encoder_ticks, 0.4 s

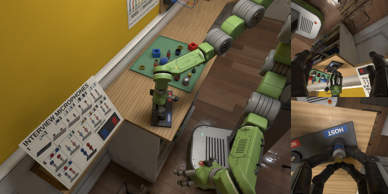R joints -42 39 4 42 148 102 109, 491 167 75, 0 0 -100, 17 99 0, 19, tips 19 -17 146, 18 17 146, -18 7 146, -18 -3 146. L joints 69 -7 58 50 134 162 -101, 304 503 181, 26 -43 -87, 85 52 0, 126, tips 18 74 147, 18 -74 147, -18 -74 147, -18 74 147. Torso joints 835. Base. Camera 435 830 946, 12 -64 -76, -98 -20 0
1575,2489,2090,2529,3736,3207,3294,19,19,-17,146,18,17,146,-18,7,146,-18,-3,146,2835,1966,2711,2618,3574,3893,897,126,18,74,147,18,-74,147,-18,-74,147,-18,74,147,835,0,0,2048

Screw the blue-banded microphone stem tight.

1579,2473,2090,2555,3729,3222,3494,4,19,0,139,18,-8,135,-18,-17,133,-18,21,132,2835,1966,2711,2618,3574,3893,898,126,18,74,147,18,-74,147,-18,-74,147,-18,74,147,835,0,0,2048
